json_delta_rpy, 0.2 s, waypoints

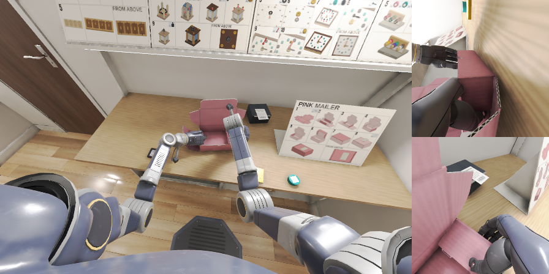R 599 -89 839, 22 27 -94, 38 -91 -18, 41, tips 15 19 124, 21 76 126, 4 75 126, -13 75 122, -28 78 110. L 585 111 803, 76 -6 -64, 3 100 -6, 0, tips 16 -43 122, 23 -55 126, 5 -53 125, -11 -43 56, -22 -42 51. Base. Camera 104 11 1472, 59 8 -81, 14 -99 0

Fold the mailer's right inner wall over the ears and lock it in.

{"right": {"position": {"x": 0.0, "y": 0.4, "z": -0.9}, "rotation": {"roll": -0.4, "pitch": 0.0, "yaw": 0.1}, "grip": 0.42, "index": {"index_x": -0.1, "index_y": -3.1, "index_z": -0.1}, "middle": {"middle_x": 0.0, "middle_y": -0.1, "middle_z": 0.2}, "little": {"little_x": -0.1, "little_y": 0.1, "little_z": 0.0}}, "left": {"position": {"x": -1.6, "y": -1.3, "z": -7.6}, "rotation": {"roll": 0.4, "pitch": -0.7, "yaw": -0.2}, "thumb": {"thumb_x": 5.5, "thumb_y": -35.7, "thumb_z": -21.9}, "index": {"index_x": -4.7, "index_y": 23.0, "index_z": -11.3}, "middle": {"middle_x": 0.0, "middle_y": 17.9, "middle_z": -11.0}, "ring": {"ring_x": -0.2, "ring_y": -0.3, "ring_z": -0.4}, "little": {"little_x": 0.6, "little_y": 0.7, "little_z": 0.2}}}
